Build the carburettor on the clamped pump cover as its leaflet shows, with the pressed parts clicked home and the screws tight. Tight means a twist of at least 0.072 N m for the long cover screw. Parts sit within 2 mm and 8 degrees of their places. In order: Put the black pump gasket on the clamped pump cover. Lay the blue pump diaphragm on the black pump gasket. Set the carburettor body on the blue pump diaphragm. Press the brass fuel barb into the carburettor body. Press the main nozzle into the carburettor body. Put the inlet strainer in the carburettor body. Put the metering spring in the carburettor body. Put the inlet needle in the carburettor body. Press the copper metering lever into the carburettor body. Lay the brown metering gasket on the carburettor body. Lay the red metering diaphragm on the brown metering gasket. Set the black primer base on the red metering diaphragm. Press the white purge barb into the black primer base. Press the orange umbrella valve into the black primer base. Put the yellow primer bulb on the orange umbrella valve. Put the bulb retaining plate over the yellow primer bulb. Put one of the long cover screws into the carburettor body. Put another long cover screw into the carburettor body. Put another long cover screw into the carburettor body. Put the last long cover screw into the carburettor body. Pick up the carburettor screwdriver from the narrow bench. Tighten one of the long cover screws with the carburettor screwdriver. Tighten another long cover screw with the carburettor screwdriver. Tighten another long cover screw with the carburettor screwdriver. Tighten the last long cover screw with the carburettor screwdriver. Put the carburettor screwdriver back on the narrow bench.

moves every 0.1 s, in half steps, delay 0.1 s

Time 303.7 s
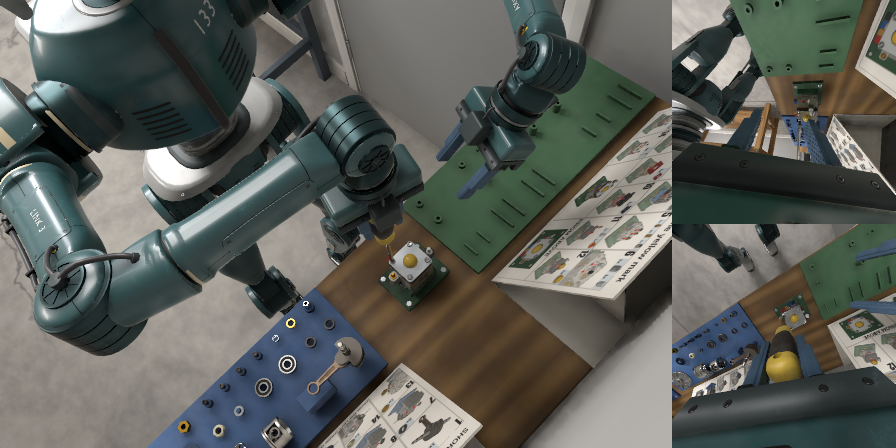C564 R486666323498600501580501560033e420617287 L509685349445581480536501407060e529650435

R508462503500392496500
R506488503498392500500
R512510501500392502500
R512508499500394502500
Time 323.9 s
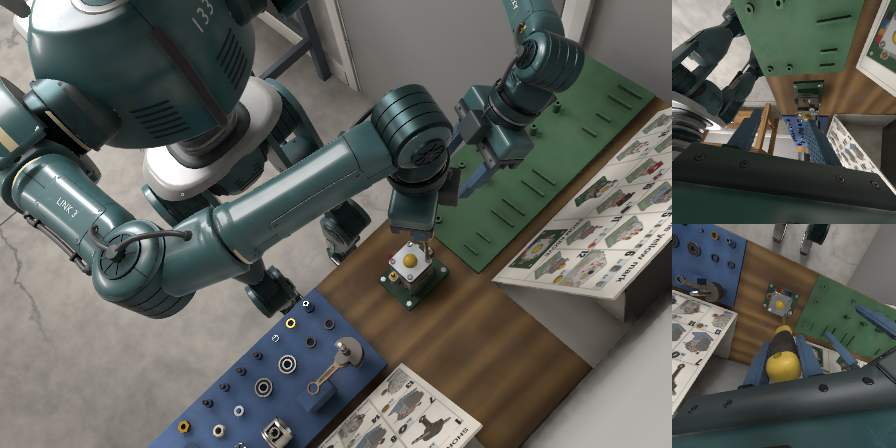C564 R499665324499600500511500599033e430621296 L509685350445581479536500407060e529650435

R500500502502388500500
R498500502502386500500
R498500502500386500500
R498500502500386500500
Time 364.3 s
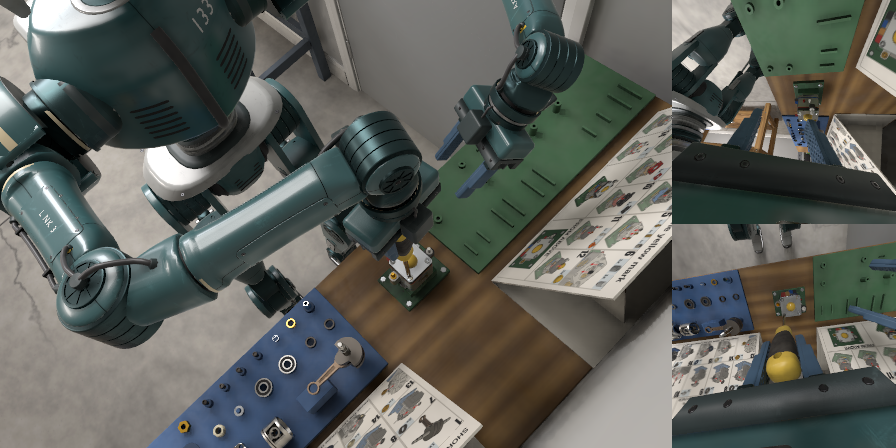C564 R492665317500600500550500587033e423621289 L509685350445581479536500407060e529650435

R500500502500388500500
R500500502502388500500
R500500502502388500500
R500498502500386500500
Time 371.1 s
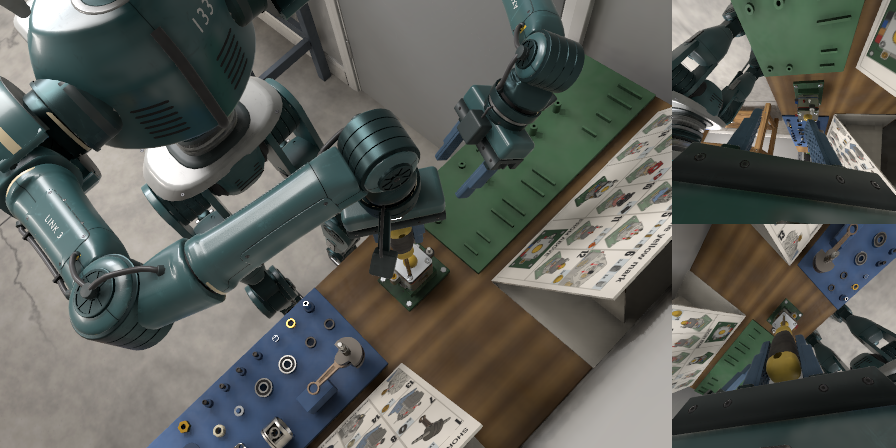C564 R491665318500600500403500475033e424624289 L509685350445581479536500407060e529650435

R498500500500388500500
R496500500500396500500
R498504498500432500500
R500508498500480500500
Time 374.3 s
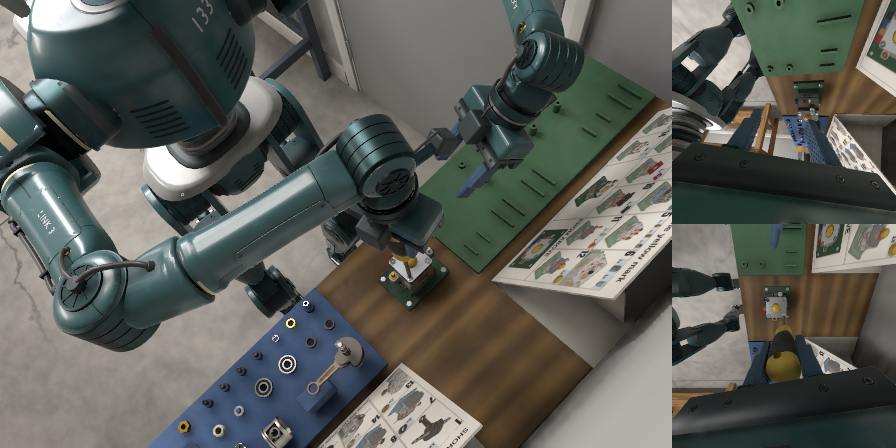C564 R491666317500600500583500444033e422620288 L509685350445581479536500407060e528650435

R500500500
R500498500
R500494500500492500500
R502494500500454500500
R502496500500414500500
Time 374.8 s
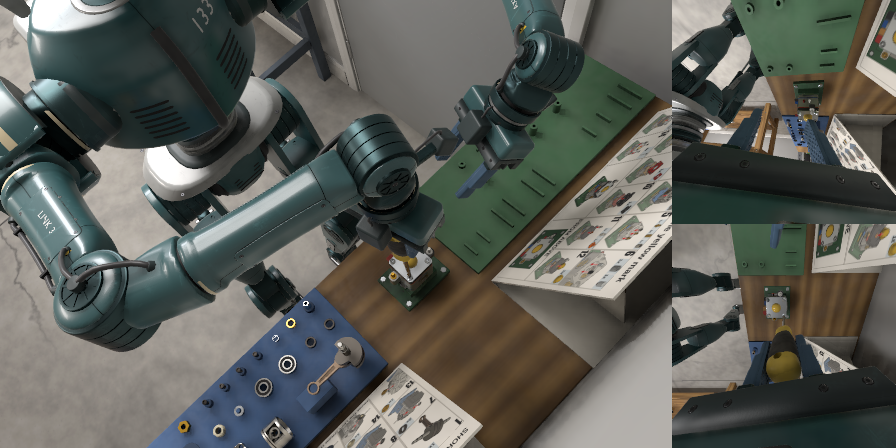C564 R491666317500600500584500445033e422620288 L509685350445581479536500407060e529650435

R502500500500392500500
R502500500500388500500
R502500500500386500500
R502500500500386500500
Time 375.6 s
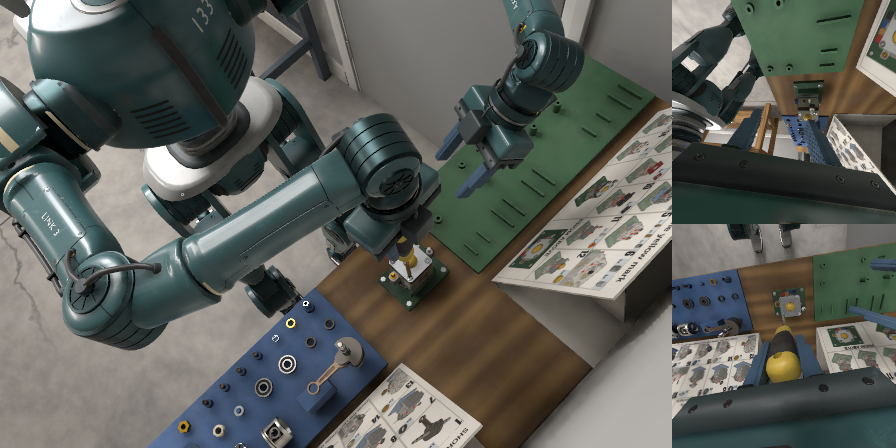C564 R492665317500600500550500587033e423622289 L509685350445581479536500407060e529650435

R500500502500386500500
R500498502500386500500
R500498502500388500500
R500498502500388500500
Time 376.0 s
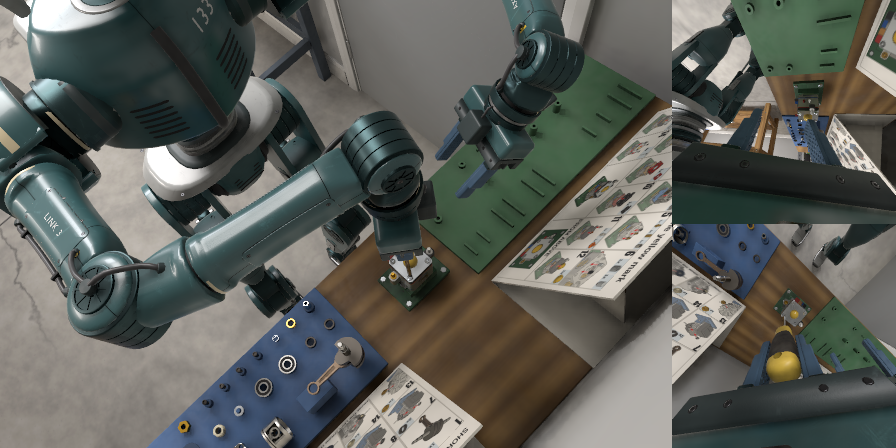C564 R492665318500600500471500596033e424623289 L509685350445581479536500407060e529650435

R498500502500386500500
R498500502500386500500
R498500502500386500500
R498500500500388500500
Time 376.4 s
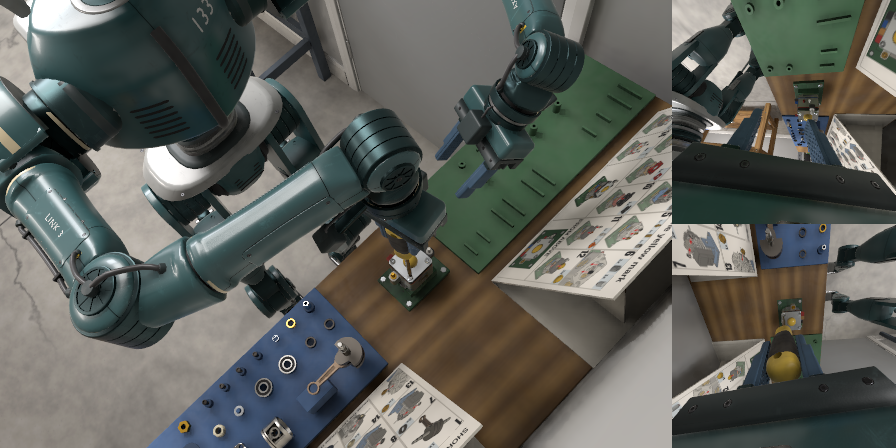C564 R492665318500600500410500544033e424624289 L509685350445581479536500407060e529650435

R498500500500388502500
R498500500500388502500
R498500500500386500500
R496500499500386500500
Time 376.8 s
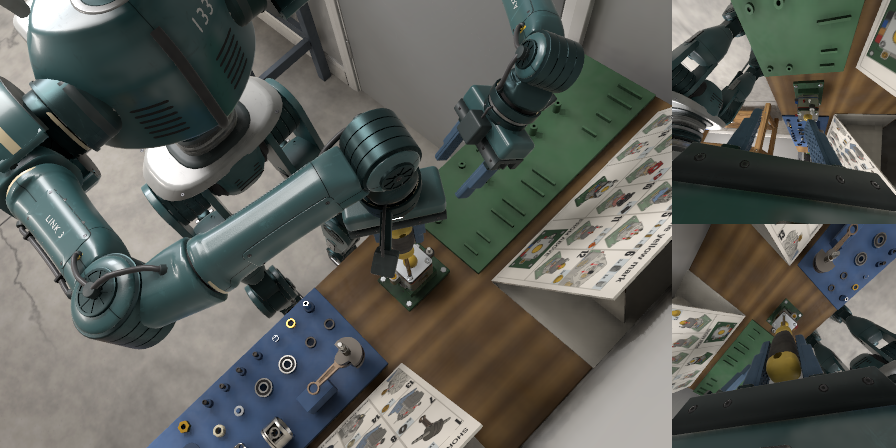C564 R491665318499600499403499475033e424624289 L509685350445581479536500407060e529650435

R496498499500388500500
R498500498500396500500
R498504500500432500500
R500508502500480500500
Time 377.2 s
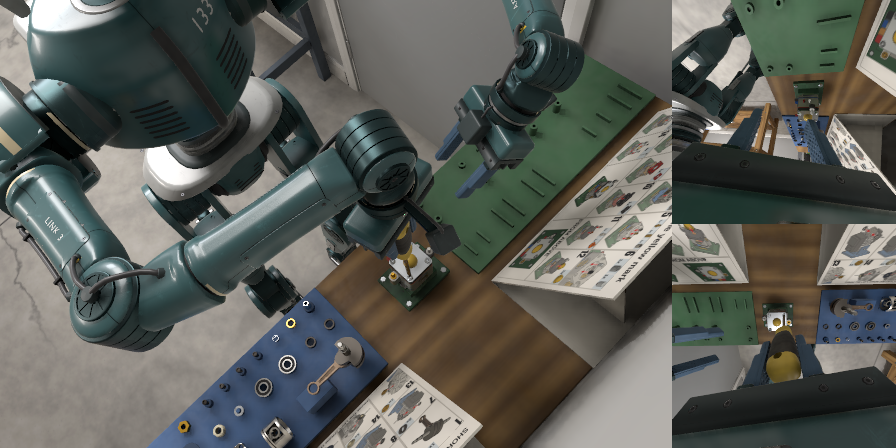C564 R491665318500600499457500410033e423625288 L509685350445581479536500407060e529650435

R500508502500540500500
R502508502502588502500
R504506501502610500500
R502504502500614500500
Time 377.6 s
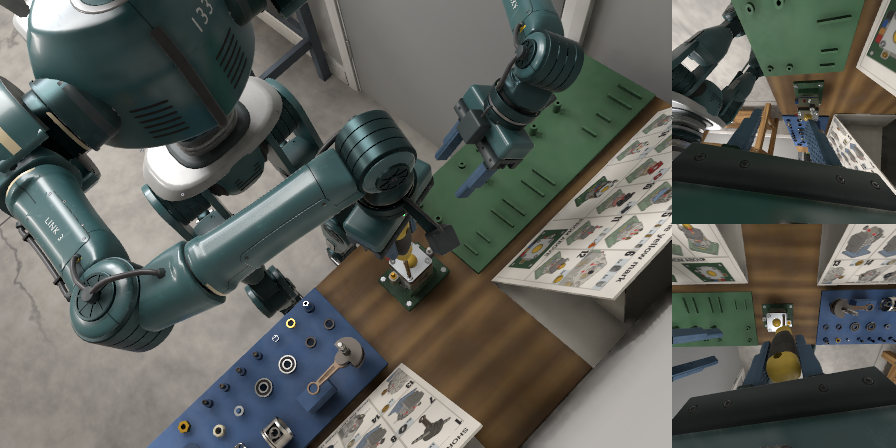C564 R491666318500600499435499424033e423625288 L509684350445581479536500407060e528650435

R502504500500614500500
R504504500502614500500
R504506500502616500500
R502506500500616500500
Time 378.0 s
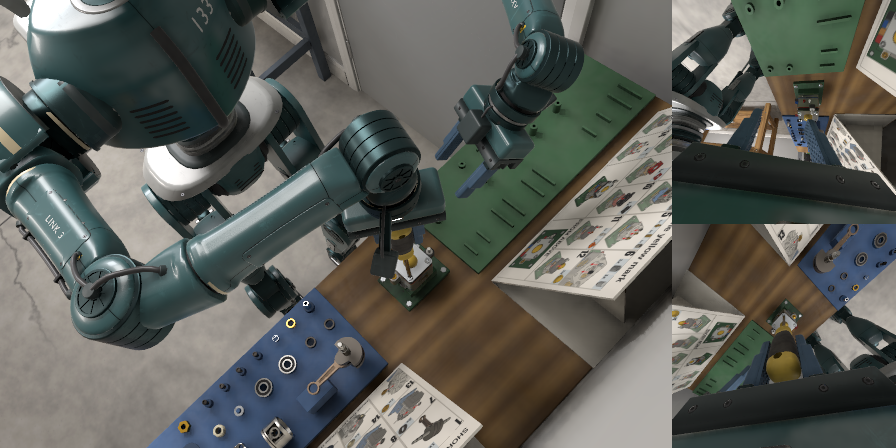C564 R491666318499600499400499495033e424624289 L509685350445581479536500407060e528650435

R502504500500614500500
R502504498500614500500
R501504496500616500500
R501506496500616500500
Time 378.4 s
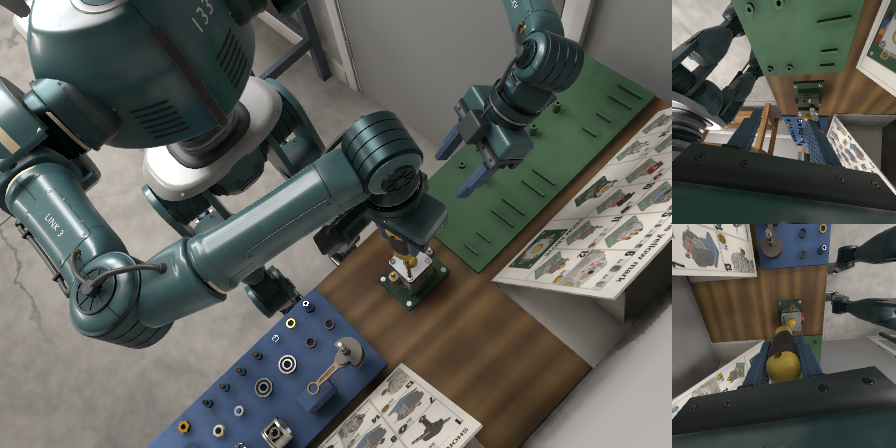C564 R492666318499600500428500569033e424624289 L509685350445581479536500407060e528650435

R501506496500616500500e498504498
R501504496500614500500
R500506498500616500500
R500506498498616500500
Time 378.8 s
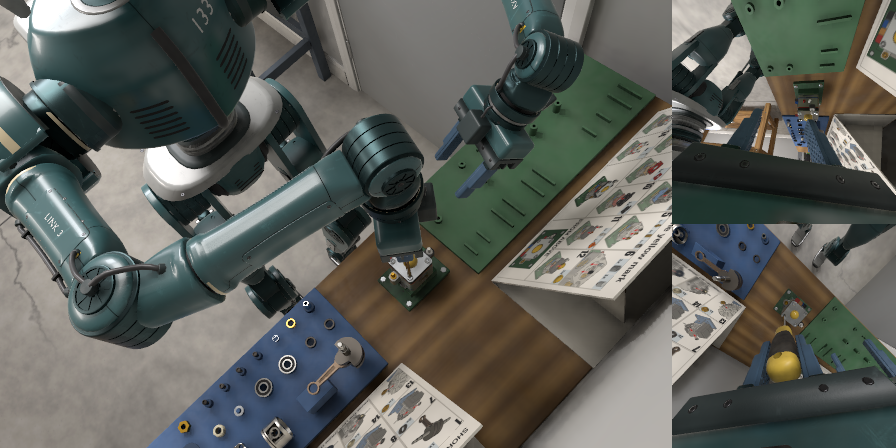C564 R492666317499600501511500599033e424623289 L509685350445581479536500407060e529650435

R498504498498616500500
R498504498500618500500
R498504498500618500500
R498504500500618500500
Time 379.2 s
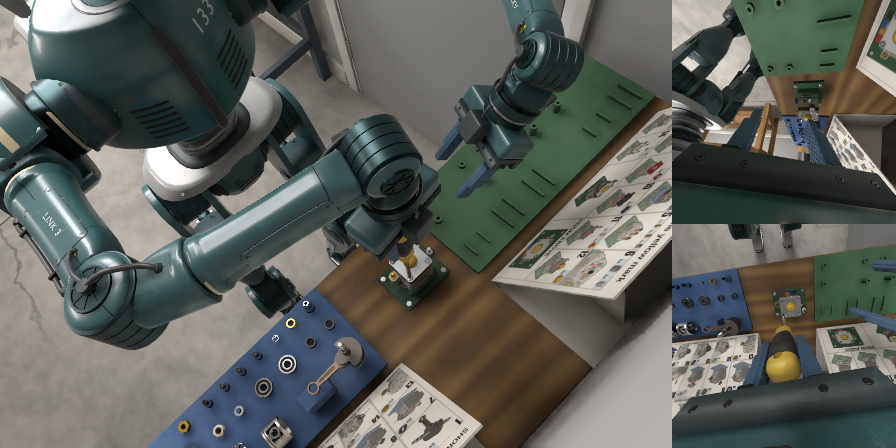C564 R492666317500600500573500568033e423622289 L509685350445581479536500407060e529650435

R498504500500618500500
R498504500500618500500
R498504498500620500500e500504498
R498504498500614500500
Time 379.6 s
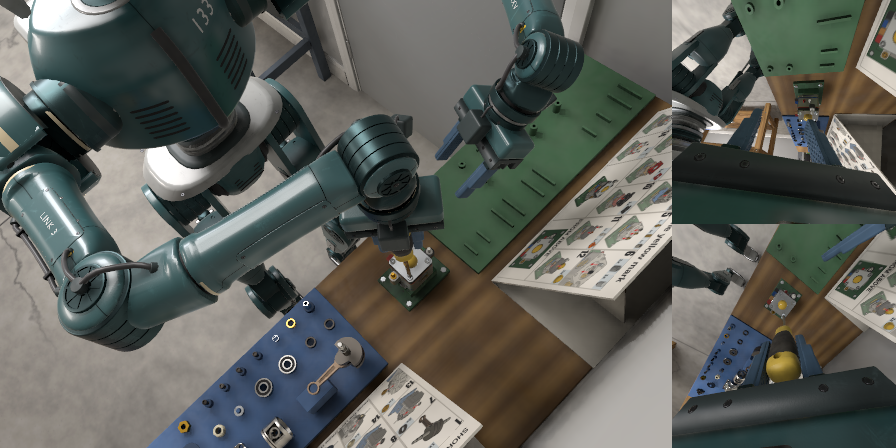C564 R491666317500600500600500494033e422621288 L509684350445581479536500407060e529650435

R500504498500576500500
hold
R500504498500514502500
hold
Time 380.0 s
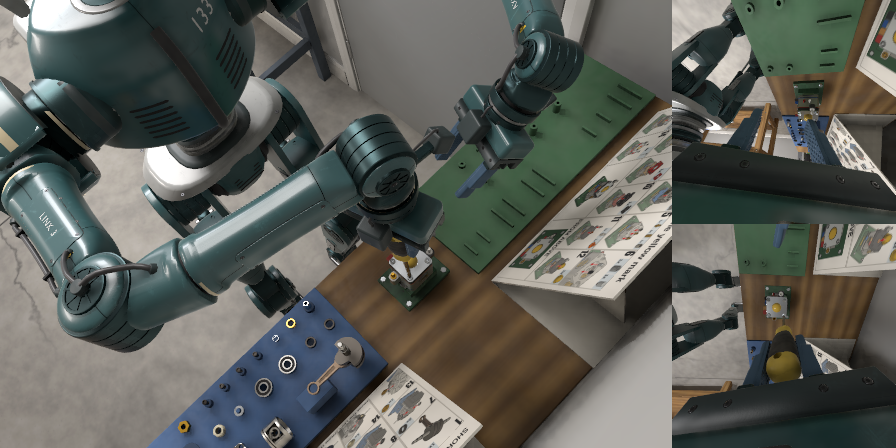C564 R491666317501600500585499448033e422622288 L509685350445581479536500407060e528650435

hold
hold
hold
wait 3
R500504498500502500500
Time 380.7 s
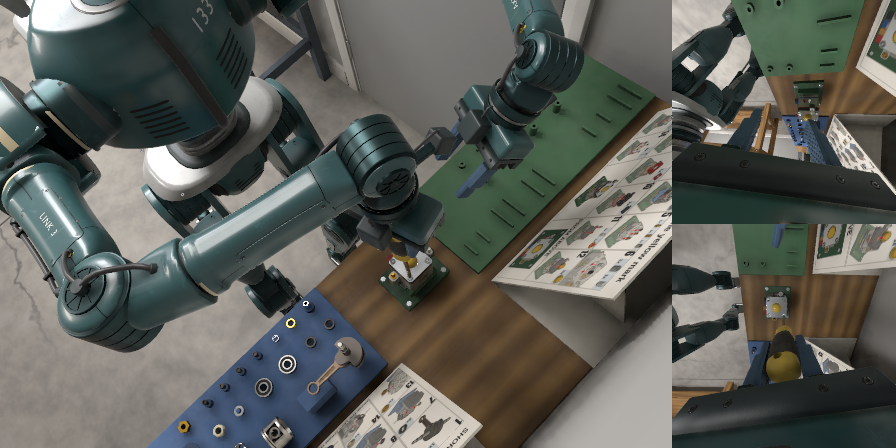C564 R491666317500600500584499446033e422622288 L509685350445581479536500407060e529650435

R500504498500498500500
hold
hold
hold
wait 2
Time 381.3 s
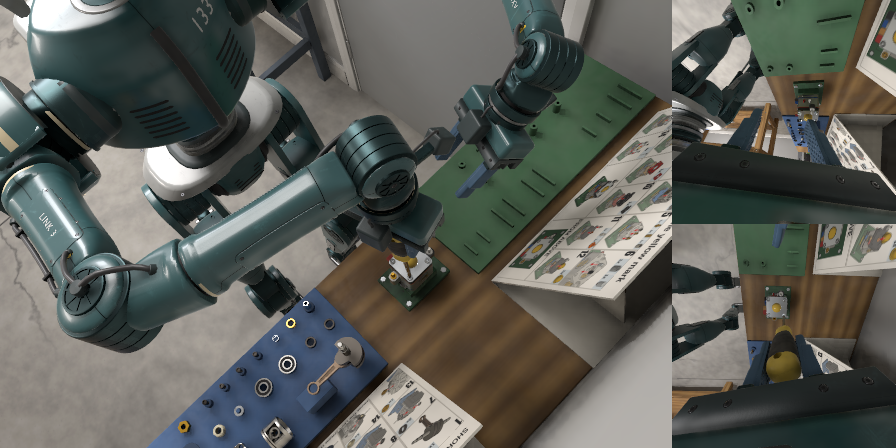C564 R491666317501600500585499447033e422622288 L509684350445581479536500407060e529650435

R500500500500500502500
R500494500500498502500
R500486502500484502500
R502478504500466500500
R503482506500440500500
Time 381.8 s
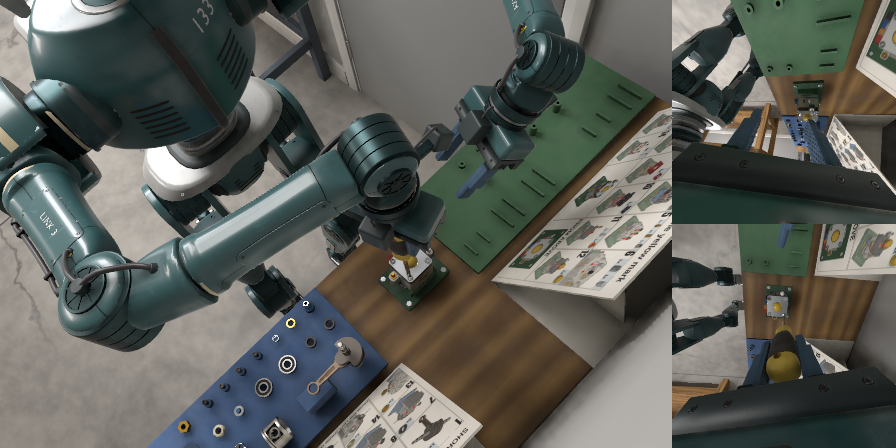C564 R491664317500600500589500454033e423621288 L509685350445581479536500407060e529650435

R501490506500416500500
R499496506500400500500
R499498508500392500500
R501498510500390500500
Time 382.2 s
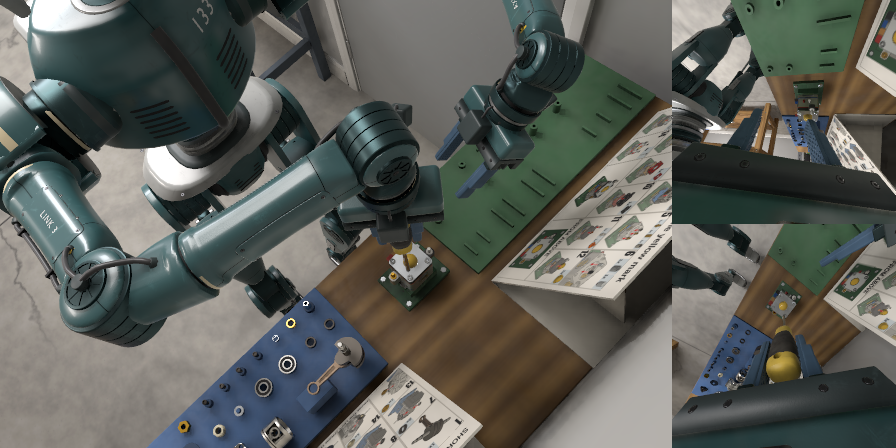C564 R491662319500600500597500524033e424621289 L509685350445581479536500407060e529650435

R501498512500390500500
R501498510500390500500
R499500510500388500500
R499500510502388500500
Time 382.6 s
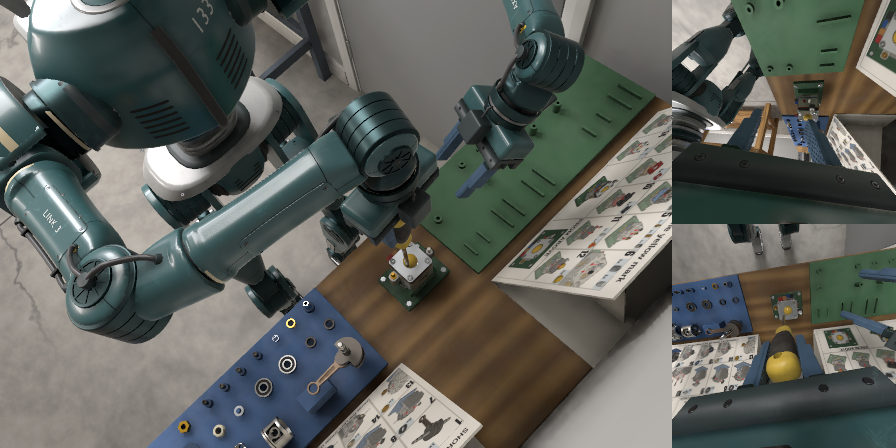C564 R492662321500600500559500581033e424621290 L509685350445581479536500407060e529650435

R499498510502388500500
R499498510500390500500
R499498512500390500500
R501500512500390500500e505494505
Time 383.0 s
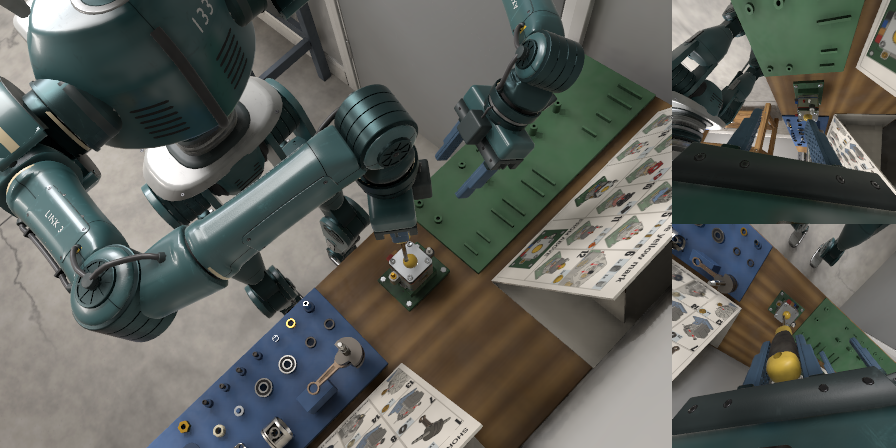C564 R491662323499600500472500596033e425622291 L509685350445581479536500407060e529650435

R501500510500390500500e500484504
R501500510500388500500
R499500512500388500500
R499500512502388502500
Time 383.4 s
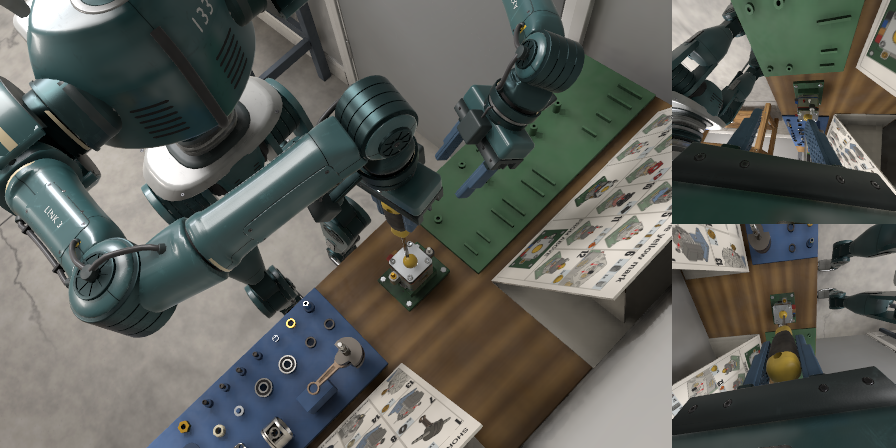C564 R491662326500600500411500546033e426621292 L509685350445581479536500407060e528650435

R499500510500390502500
R499500510500390500500
R499500510500390500500
R499498510502388500500
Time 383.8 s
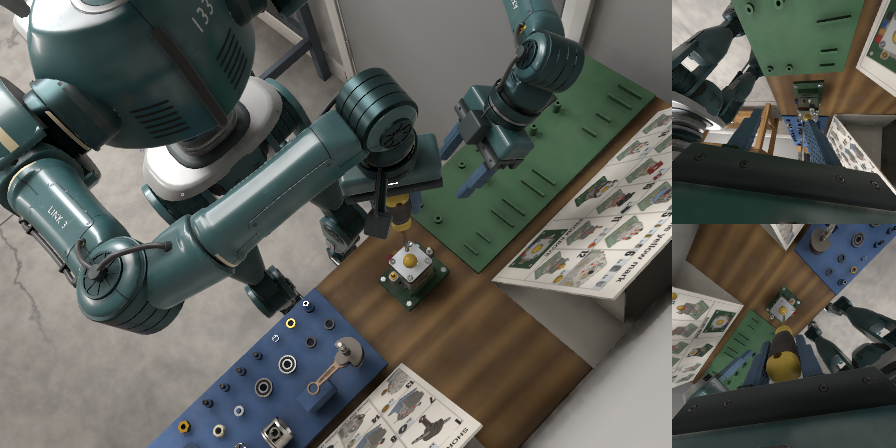C564 R491662328499600499405499469033e427622292 L509685350445581479536500407060e528650435

R499498512502388500500
R501500512500390500500e503490506
R501504510500390500500e503486506
R501504508500394500500e502494504
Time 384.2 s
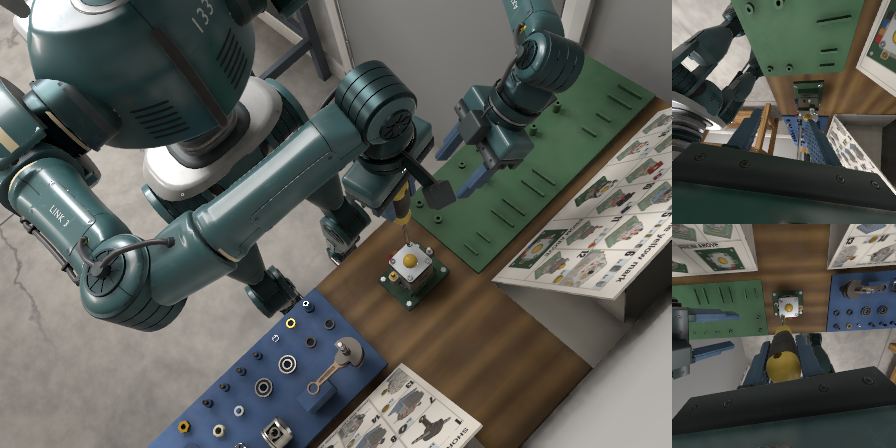C564 R491662330500600500457500410033e427621293 L509685350445581479536500407060e529650435

R499506506500402500500e502502502
R499506504500420500500
R500506502500440500500
R502504500500466500500
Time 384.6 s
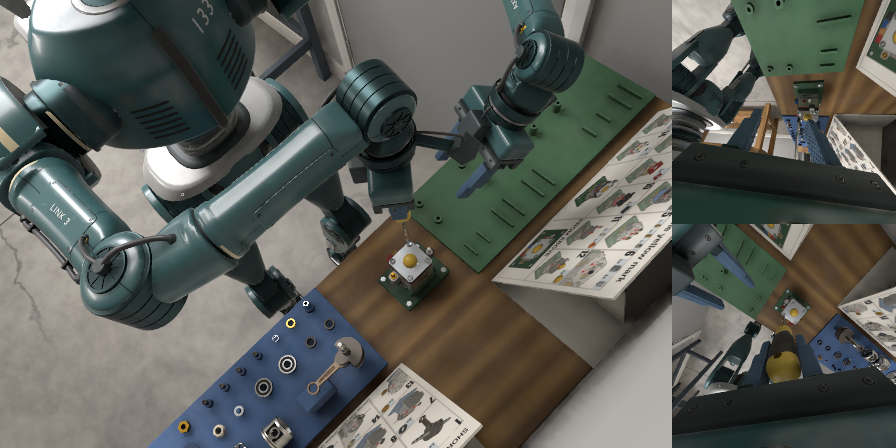C564 R491663331500600500510500400033e428621293 L509685350445581479536500407060e529650435

R502504500500484500500
R500504500
R500502500
hold
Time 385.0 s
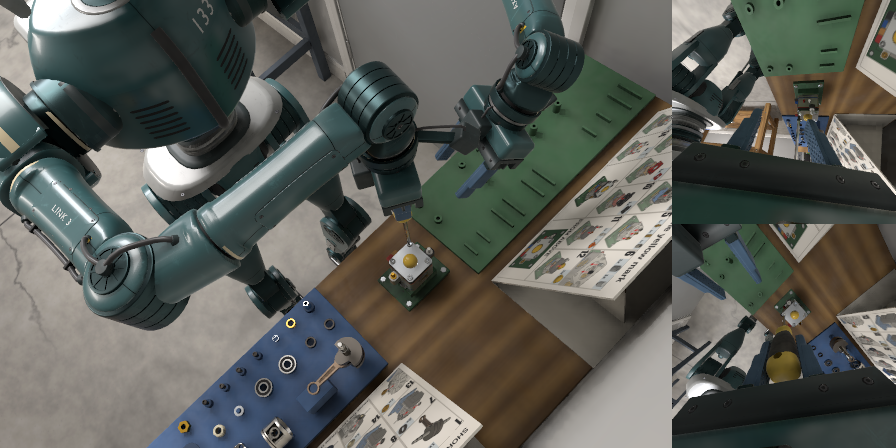C564 R491664331500600500521500402033e428622293 L509685350445581479536500407060e529650435

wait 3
R500502500
R500504500
R498508500
R498508500
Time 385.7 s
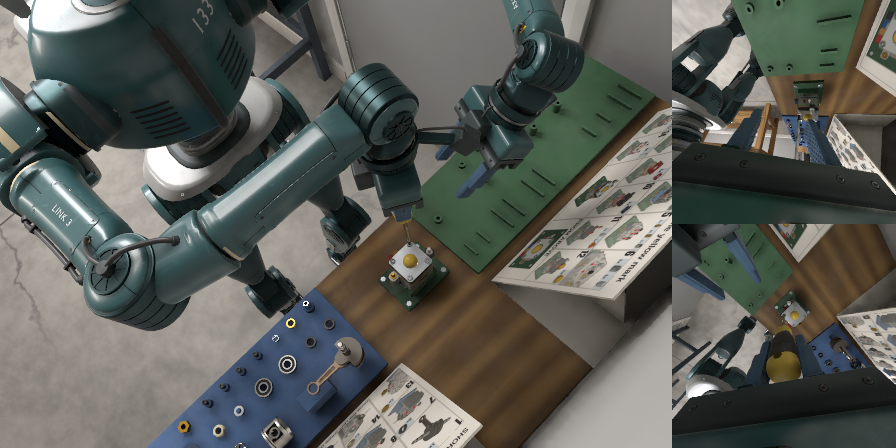C564 R491665331500600500521500402033e428622293 L509685350445581479536500407060e529650435

hold
R500508500
hold
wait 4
R500508500500516502500
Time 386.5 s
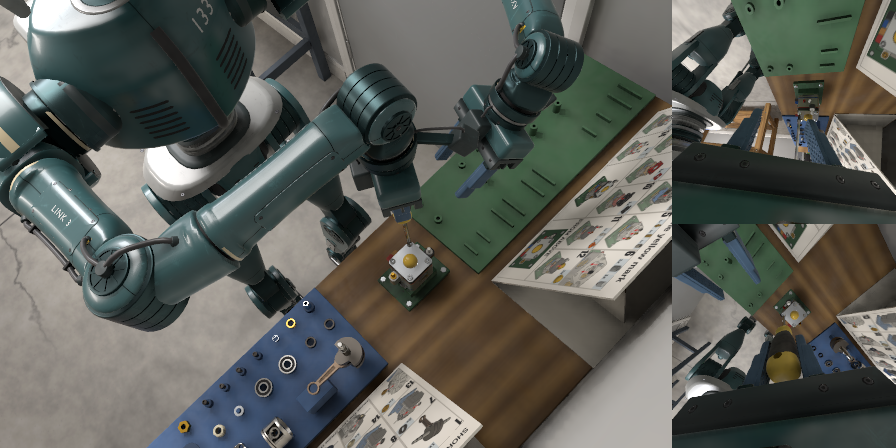C564 R491665331500600500521499402033e428622293 L509685350445581479536500407060e529650435

R500506500500536502500
R500506502500564500500
R500506502500590500500
R500506502500604500500
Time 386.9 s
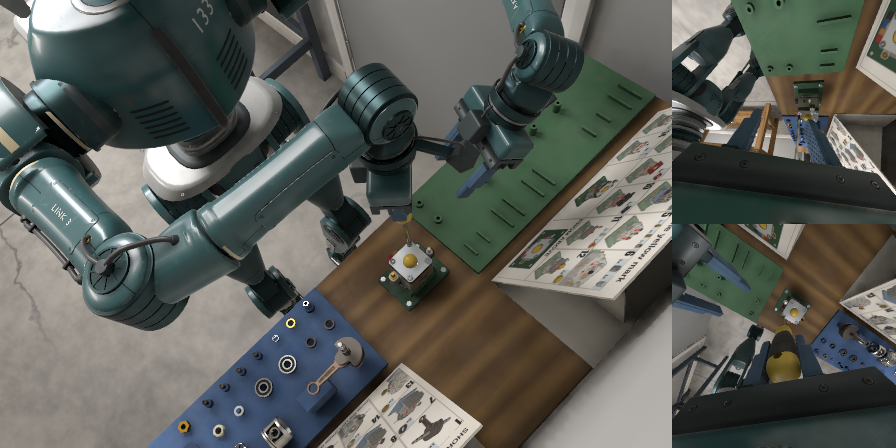C564 R491665331500600499488499401033e428622293 L509685350445581479536500407060e529650435

R500506502500608500500
R500506502500608500500
R500508500500606500500
R502508500500606500500
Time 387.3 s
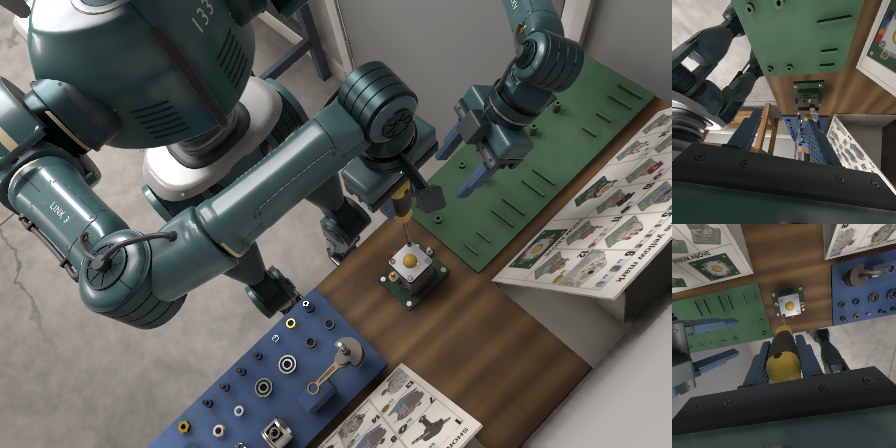C564 R491665332500600499417500444033e428621294 L509685350445581479536500407060e529650435

R502506500500606500500
R502506502500606500500
R502506502500608500500
R502506500500608500500
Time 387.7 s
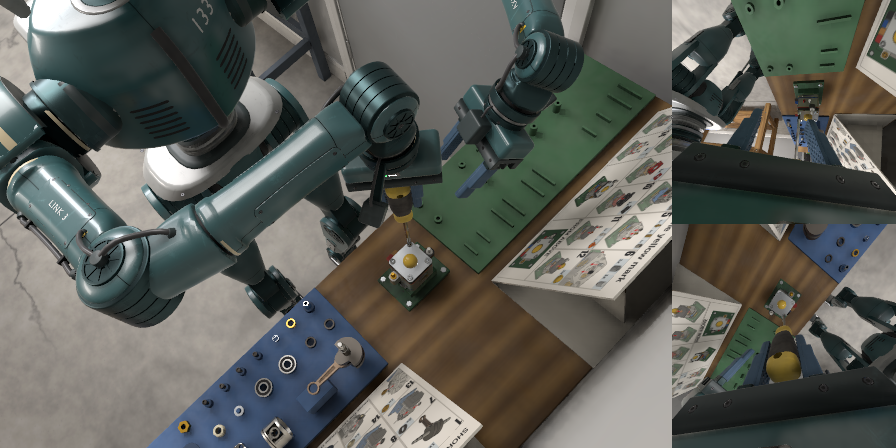C564 R492665332500600499400500508033e428620294 L509684350445581479536500407060e529650435

R502506500500608500500
R502506498500606500500
R502508498500606500500
R502508498500608500500
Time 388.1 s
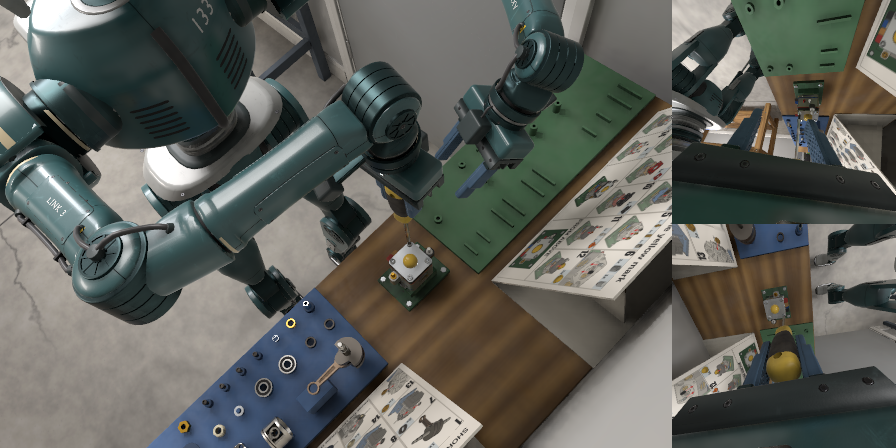C564 R492665331499600500434500575033e428618294 L509684350445581479536500407060e529650435

R502508498500608500500
R502508498500606500500
R500508500500606500500
R500506500500606500500
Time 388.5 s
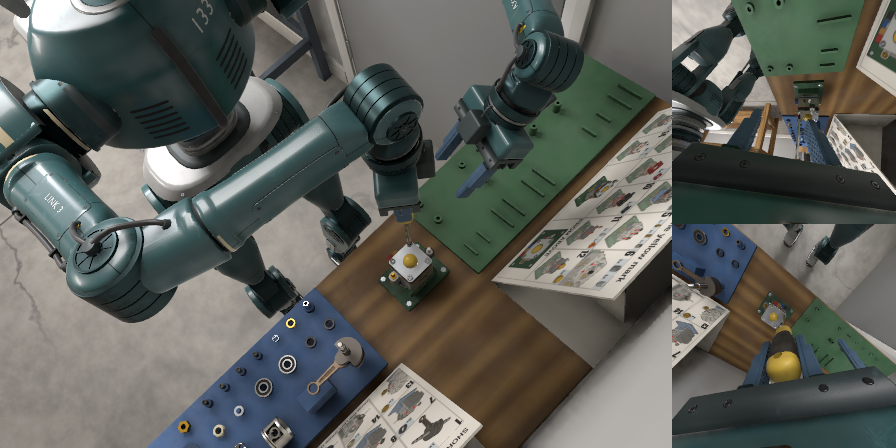C564 R493665331499600500504500600033e427616295 L509684350445581479536500407060e529650435

R500506498500606500500
R500508498500608500500
R500508498500608500500
R498508498500606500500
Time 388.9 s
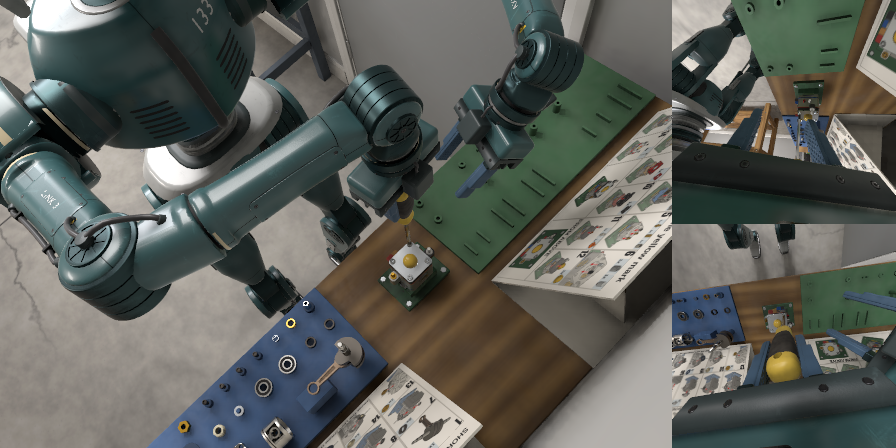C564 R492665330499600500579500562033e427613295 L509684350445581479536500407060e529650435

R498508498500606500500e494482501
R498508498500606500500
R498510498500608500500
R498508500498608500500
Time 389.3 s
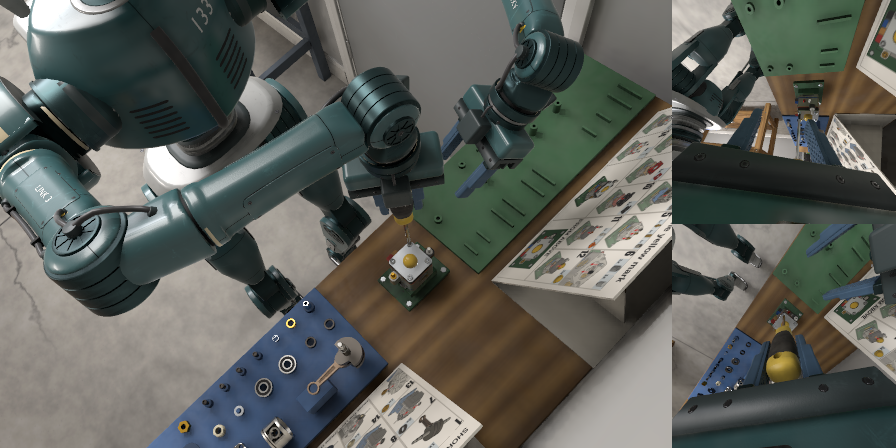C564 R492665330500600500600500490033e425609295 L509684350445581479536500407060e529650435

R500508500498600500500
R500508500500564500500
R500508498500526500500
hold
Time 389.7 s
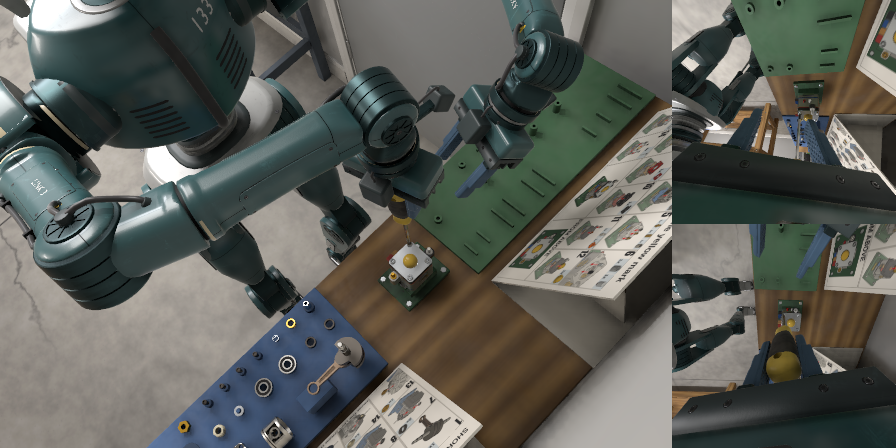C564 R491665330500600500584500446033e425607296 L509684350445581479536500407060e529650435

hold
R500502500
R500496500500492500500
R502496500500454500500
R502496500500414500500
